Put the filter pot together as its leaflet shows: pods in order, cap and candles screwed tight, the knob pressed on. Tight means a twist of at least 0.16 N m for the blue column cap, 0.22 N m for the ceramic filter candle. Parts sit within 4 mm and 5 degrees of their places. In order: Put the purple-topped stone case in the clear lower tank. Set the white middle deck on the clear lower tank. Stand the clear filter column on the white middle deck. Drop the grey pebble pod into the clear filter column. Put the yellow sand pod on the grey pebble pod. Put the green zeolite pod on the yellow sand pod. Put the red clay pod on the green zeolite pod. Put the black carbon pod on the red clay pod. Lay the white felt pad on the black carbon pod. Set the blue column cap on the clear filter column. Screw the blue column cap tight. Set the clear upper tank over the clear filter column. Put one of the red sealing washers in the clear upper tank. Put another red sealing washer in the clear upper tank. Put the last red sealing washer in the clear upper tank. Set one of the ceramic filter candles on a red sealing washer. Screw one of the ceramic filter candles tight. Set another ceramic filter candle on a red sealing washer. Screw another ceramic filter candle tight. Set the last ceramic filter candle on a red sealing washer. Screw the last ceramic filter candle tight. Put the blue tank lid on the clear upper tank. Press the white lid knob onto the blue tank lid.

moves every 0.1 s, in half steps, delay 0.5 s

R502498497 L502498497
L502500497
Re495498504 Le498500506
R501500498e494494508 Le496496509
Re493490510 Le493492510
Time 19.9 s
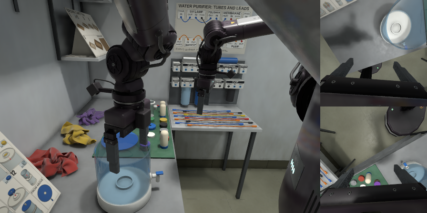C521 R545569423500600500457500410110e612481393 L484567340500600500543500590110e490471266

Re495486511 L499500497e492490512
Re495484511 Le492488512
Re494484513 Le491484513
Re493482514 Le490484515
Re493480514 L502500497e490482515
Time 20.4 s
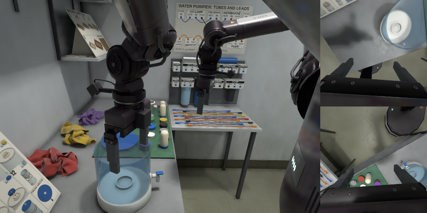C521 R545569423500600500457500410110e612480394 L484567340500600500543500590110e489469267

Re493478514 Le492482516
Re490478515 Le492482516
Re490480515 Le492484516
Re491482513 Le492484516
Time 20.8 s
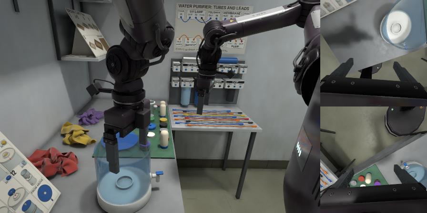C521 R545569423500600500457500410110e611475396 L484567340500600499543500590110e487466268

Re491482513 Le493484517
Re491482513 Le493484517
Re491486513 Le493486514
R501496496e492488512 Le495490514
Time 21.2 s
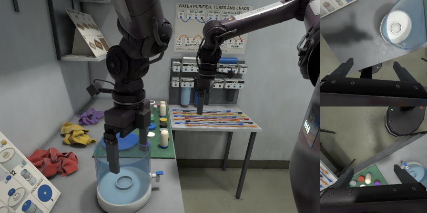C521 R545569423500600500457500410110e610470399 L484567340500600499543500590110e485461271

Re493492510 Le497492512
R502496497
Re495496504 L502496497e500496507
R502496497
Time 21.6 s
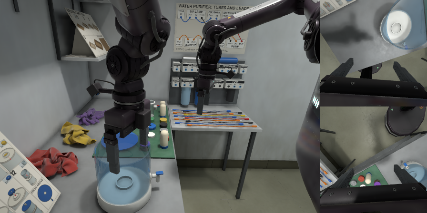C521 R545569423500600499457500410110e609466402 L484567340500600500543500590110e484457274

hold
hold
hold
hold
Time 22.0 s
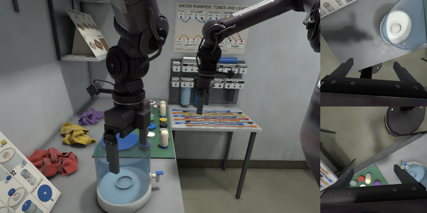C521 R545569423500600500457500410110e608464403 L484567340500600500543500590110e483455275

B500498502
B499495504
B498490508
B498486511
B497481515
B497478518
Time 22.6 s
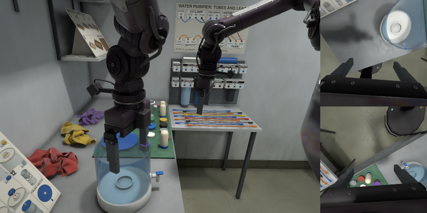C521 R545569423500600500457500410110e608464403 L484567340500600500543500590110e483455275

B496474522
B496470524
B495466527
B495464530
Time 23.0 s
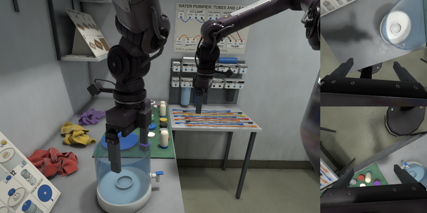C521 R544568426500600500460500408110e607464409 L485567341500600500540500592110e487455277

B494461533
B494457535
B494454537
B494452539
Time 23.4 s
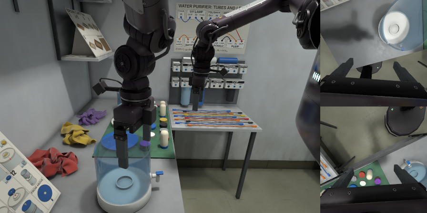C521 R540568434500600500466500406110e605464422 L487567345500600500534500594110e494455282

B493450541
B493448542
B493447543
B493446545
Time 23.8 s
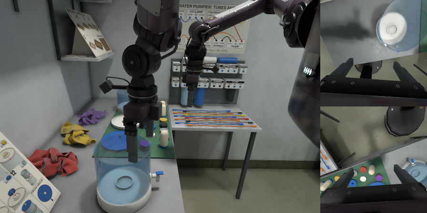C521 R534568445500600500476500403110e599464440 L491567351500600500524500597110e504455289

B493444546
B493443546
B493443546
B493443547
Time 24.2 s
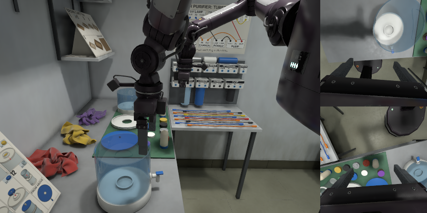C521 R525569458500600500489500401110e590464462 L494567359500600500511500599110e515455299

B493443547
B493444546
B493445545
B493446544
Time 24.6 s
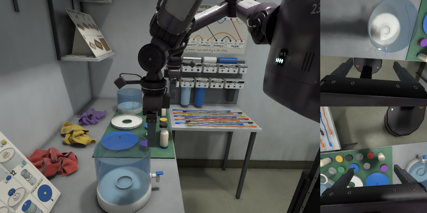C521 R513568470500600500503500400110e576464484 L496567368500600500497500600110e526455312

B493447543
B493449541
B494451540
B494454538
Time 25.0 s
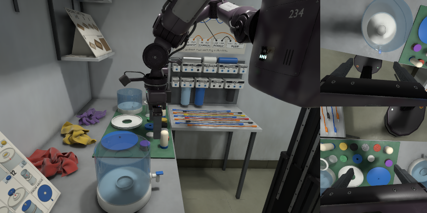C521 R499569481500600500517500402110e560464503 L497567378500600500483500598110e535455326

B494457535
B494459533
B495462531
B495466529
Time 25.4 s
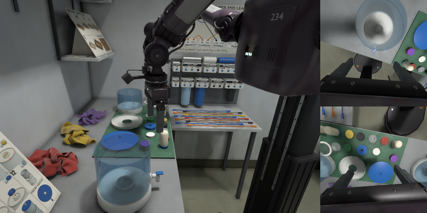C521 R485569489500600500530500405110e543464519 L497567387500600500470500595110e541455340

B496469525
B496473522
B496477519
B497481516
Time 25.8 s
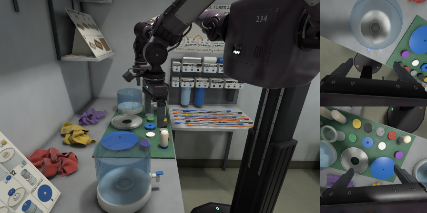C521 R473569494500600500540500408110e528464530 L495567393500600500460500592110e544455351

B498484513
B498488509
B499493506
hold
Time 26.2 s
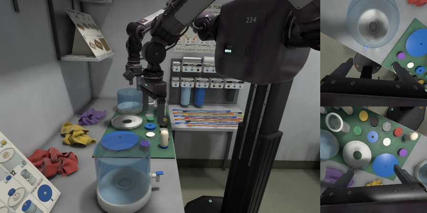C521 R464569497500600500547500412110e517464536 L494567398500600500453500588110e546455359

hold
hold
hold
hold
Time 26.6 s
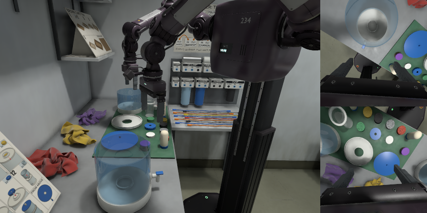C521 R460569499500600500550500413110e512464539 L493567401500600500450500587110e546455363

hold
hold
hold
hold
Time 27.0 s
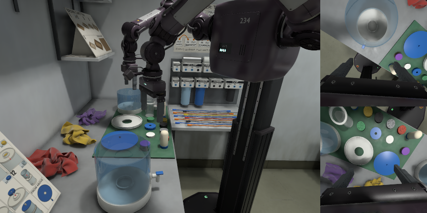C521 R460568498500600500550500414110e512464539 L494567400500600500450500586110e546455363

hold
R504498501
R503500502
R504500505
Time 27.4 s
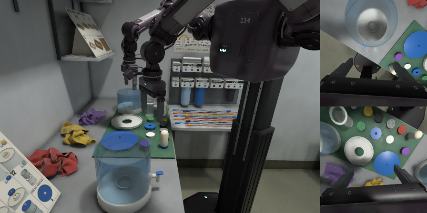C521 R459569498500600500550500414110e512464539 L493567401500600500450500586110e546455363

R504502508497500501500e503512507
R506502509496500499500e507522514
R507506507496500499500e505522513
R507508507496500499500e503520509
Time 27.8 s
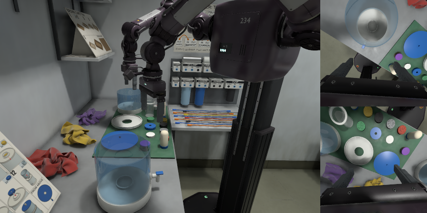C521 R460569498500600500550500414110e512464539 L493567400500600500450500586110e546455363

R508512506496498499500e505528513
R509514504496498499500e506534516
R511516502494496498500e506536516
R511518498491494499500e504538512
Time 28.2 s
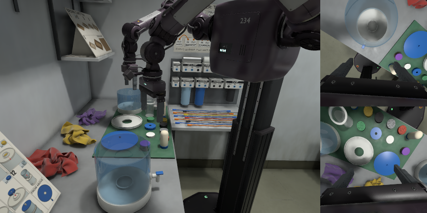C521 R460570500501600498550498414110e514466541 L493567401500600500450500586110e546455363

R511522491491492499500e502544511
R511524483491490499500e499548509
R511524476492490497500e492548504
R510524471492486497500e489546502 L503498499
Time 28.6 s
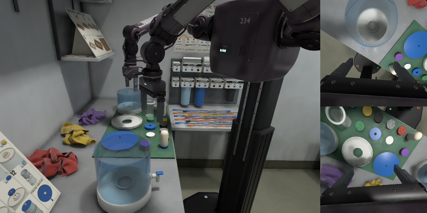C521 R461573501502600494551494414110e516472544 L493567400500600500450500586110e546455363

R511526466492482497500e483546496
R508522460493482500500e480542494
R508520457493480500500e479538488
R504516455494476501500
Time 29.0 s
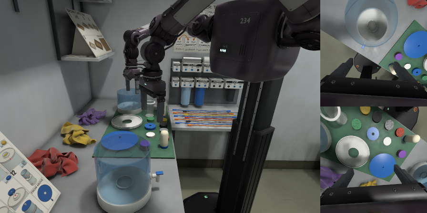C521 R463578499504599487557487419110e516480546 L493567401500600500450500586110e546455363

R502514455496474502500
R500510454496474502500e470534480
R498506457499472502500e468524476
R494500459501472506500e463512472
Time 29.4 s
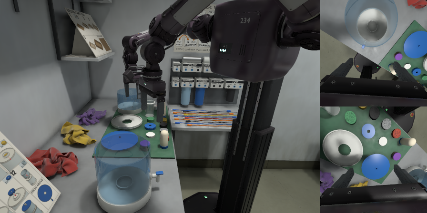C521 R464584490507598482567482428110e513489545 L493567401500600500450500586110e546455363

R491498463503472507500e464500471
R490494469503472507500e464496471
R486490474505474506500e465492469
R485488480507476507500e471494471
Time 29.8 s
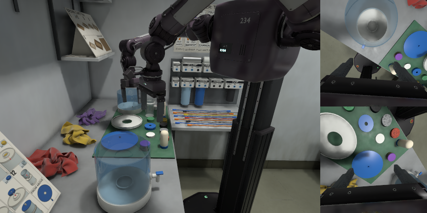C521 R464587481510598481580480443110e507495541 L493567401500600500450500586110e546455363

R481486485506476509500e472488474
R482486490507478507500e476486474
R481482492509482508500e478484475
R483484496509484508500e480482477 Le497502505
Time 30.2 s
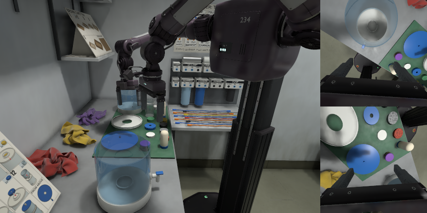C521 R461587473510598485591485462110e500494535 L493567401500600500450500586110e546455363

R482484498507486507500e484482482
R486484500505488506500e488482482
R487486501507490504500
R490488500505492503500
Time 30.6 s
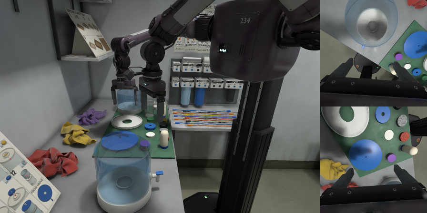C521 R456584470506599492597492478110e495491530 L493567401500600500450500586110e546455363

R494490501503494502500
hold
hold
R503498499
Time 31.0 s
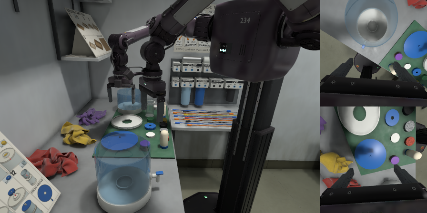C521 R452581470502600498599498488110e493487527 L493567401500600500450500586110e546455363

hold
hold
hold
hold
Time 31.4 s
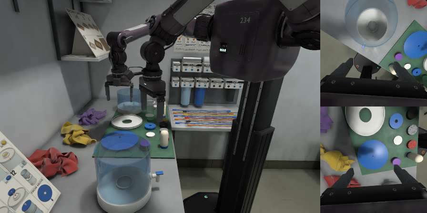C521 R450580470501600500600499491110e493487526 L493567401500600500450500586110e546455363

R506496499
R507496500
R506496499501500503500
hold
R503498499500500500500
R503498499
R507496497 L507500493500496500500
R514494493 L522500479500490500500
